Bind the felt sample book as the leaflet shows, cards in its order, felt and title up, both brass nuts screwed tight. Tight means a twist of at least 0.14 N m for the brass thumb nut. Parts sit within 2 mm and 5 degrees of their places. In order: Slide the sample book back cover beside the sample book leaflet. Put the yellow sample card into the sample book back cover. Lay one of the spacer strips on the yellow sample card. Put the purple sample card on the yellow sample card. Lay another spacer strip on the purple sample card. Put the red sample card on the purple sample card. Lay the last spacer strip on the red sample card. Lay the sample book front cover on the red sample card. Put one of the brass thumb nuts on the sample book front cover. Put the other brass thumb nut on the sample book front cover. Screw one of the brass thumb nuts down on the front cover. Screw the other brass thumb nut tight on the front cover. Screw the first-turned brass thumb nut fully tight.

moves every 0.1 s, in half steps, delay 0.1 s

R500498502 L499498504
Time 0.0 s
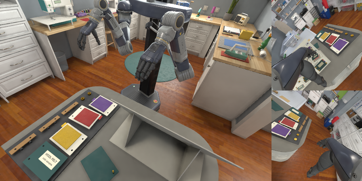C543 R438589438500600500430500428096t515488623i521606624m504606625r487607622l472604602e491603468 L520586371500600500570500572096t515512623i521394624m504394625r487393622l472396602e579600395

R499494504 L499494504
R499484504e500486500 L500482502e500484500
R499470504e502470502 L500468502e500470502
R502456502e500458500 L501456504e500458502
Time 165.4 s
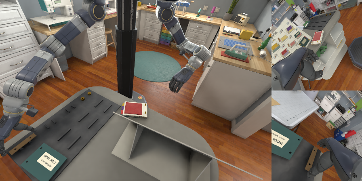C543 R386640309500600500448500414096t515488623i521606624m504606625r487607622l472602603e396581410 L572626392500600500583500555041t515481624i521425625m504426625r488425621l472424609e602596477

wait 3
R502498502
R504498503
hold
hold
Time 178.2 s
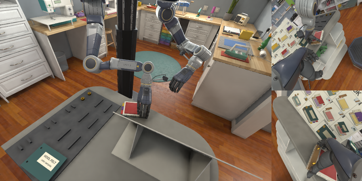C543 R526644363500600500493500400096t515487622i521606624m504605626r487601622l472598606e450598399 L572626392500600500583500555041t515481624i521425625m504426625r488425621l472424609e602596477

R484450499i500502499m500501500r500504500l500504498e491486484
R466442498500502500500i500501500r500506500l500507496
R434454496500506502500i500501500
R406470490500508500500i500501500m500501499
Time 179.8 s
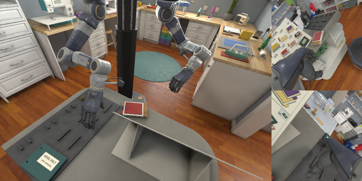C543 R463630334500600500472500404096t515487622i521606624m504606625r487607622l472604603e412595410 L572626392500600500583500555041t515481624i521425625m504426625r488425621l472424609e602596477

R424508429498510500500e489476482
R424510429498510500500
R424510427498508502500
R425510425498508502500
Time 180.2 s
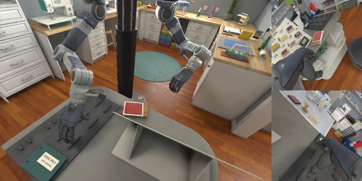C543 R446632317501600501466501406096t515487622i521606624m504606625r487607622l472604602e409590407 L572626392500600500583500555041t515481624i521425625m504426625r488425621l472424609e602596477

R425508425498508500500
R422506426498508500500e508460457
R422504428498510500500
R425504433498510502500
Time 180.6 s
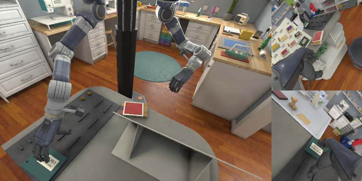C543 R427635299501600501460501409096t515487622i521606624m504606625r487607622l472604602e411581396 L572626392500600500583500555041t515481624i521425625m504426625r488425621l472424609e602596477

R450516454
R476526475
R493522493
R500512500
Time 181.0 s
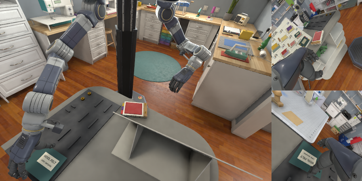C543 R417639290500600500456500410096t515487622i521606624m504606625r487607622l472604602e416577391 L572626392500600500583500555041t515481624i521425625m504426625r488425621l472424609e602596477

R502504502500502500500
R502502502
hold
hold
